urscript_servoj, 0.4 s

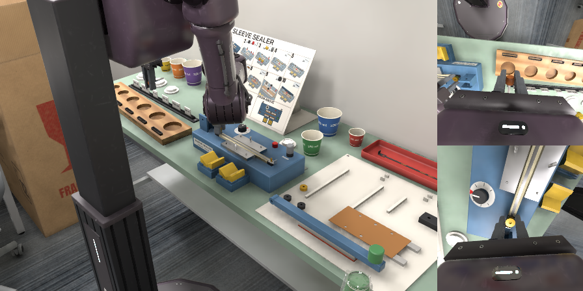R joints 9 -3 -42 78 -52 -86 -16, 340 70 82, 0 -1 -100, -94 -34 0, 21. L joints 53 85 -90 134 -64 -27 130, 248 295 198, 0 0 -100, 5 100 0, 17. Torso joints 948. Base. Camera -479 -870 779, 56 65 -52, 73 -68 -6
servoj([0.1595, -0.0550, -0.7413, 1.3680, -0.9031, -1.4927, -0.2765]) # right
rq_move(206) # right
servoj([0.9314, 1.4759, -1.5741, 2.3366, -1.1160, -0.4688, 2.2664]) # left
rq_move(216) # left
set_torso([0.948])
set_base([0.000, 0.000, 0.0000])

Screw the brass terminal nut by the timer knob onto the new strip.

servoj([0.0968, -0.0412, -0.7621, 1.4312, -0.6039, -1.5180, 0.0577]) # right
rq_move(255) # right
servoj([0.9320, 1.4746, -1.5738, 2.3345, -1.1166, -0.4674, 2.2659]) # left
rq_move(255) # left
set_base([0.000, 0.000, 0.0002])
